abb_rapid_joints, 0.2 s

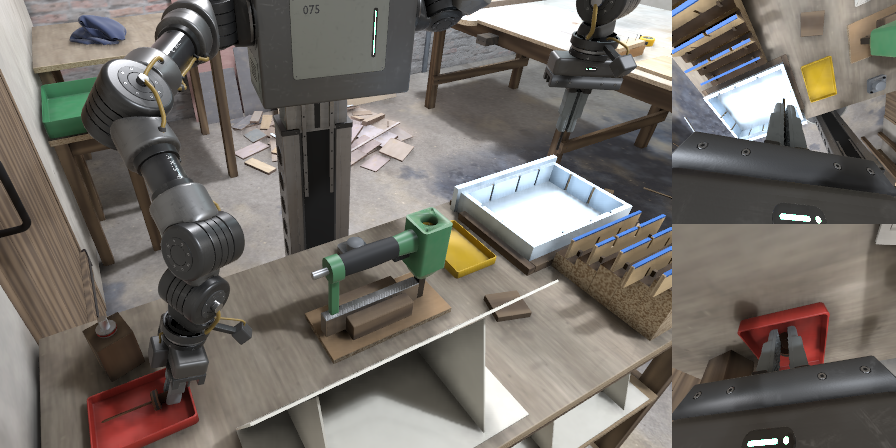R joints 89 27 -129 62 -64 -1 -151, 621 -440 26, 6 -34 -94, 99 16 0, 12. L joints 134 36 -126 108 -72 30 130, 500 305 327, 0 0 -100, -42 -91 0, 3. Torso joints 756. Base. Camera 1093 -322 687, -75 25 -61, 31 95 1
T_ROB_R: MoveAbsJ [89.3,27.3,-129.0,61.8,-63.8,-0.6,-150.6], vmax, fine, tool0;
T_ROB_R: g_MoveTo 12.4;
T_ROB_L: MoveAbsJ [133.6,36.1,-126.4,107.6,-72.0,30.1,130.3], vmax, fine, tool0;
T_ROB_L: g_MoveTo 3.5;
Set_torso [755.7];
Set_base [0.0,0.0,0.0];

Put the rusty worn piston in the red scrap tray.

T_ROB_R: MoveAbsJ [89.1,27.2,-129.0,61.5,-63.7,-0.6,-150.7], vmax, fine, tool0;
T_ROB_R: g_MoveTo 0.4;
T_ROB_L: MoveAbsJ [133.6,36.0,-126.4,107.5,-72.0,30.1,130.3], vmax, fine, tool0;
T_ROB_L: g_MoveTo 0.0;
